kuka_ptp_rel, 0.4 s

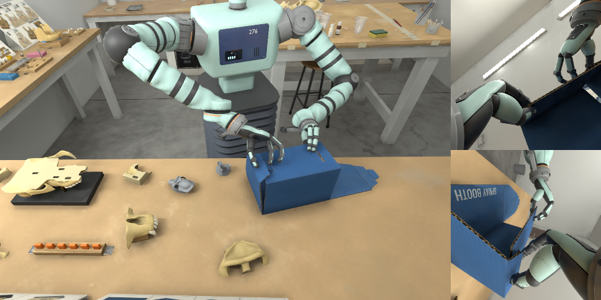R joints 101 57 -116 114 154 35 -127, 540 -80 156, 83 1 -56, 4 100 8, 38, tips 9 8 104, 17 46 105, 3 71 105. L joints 34 40 -61 107 -59 -58 138, 517 65 141, 85 -42 -30, -33 0 -94, 0, tips 18 -35 103, 18 -46 105, 6 -49 106. Torso joints 307. Base. Camera 993 -299 655, -72 16 -67, 26 96 -4

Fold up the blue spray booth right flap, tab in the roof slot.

R: PTP_REL {A1 0.49, A2 -1.10, A3 -0.18, A4 -0.18, A5 0.58, A6 0.80, A7 -0.21}
R: GRIP(35.3)
R: SET_index({index_x 1.8, index_y -1.0, index_z 0.6})
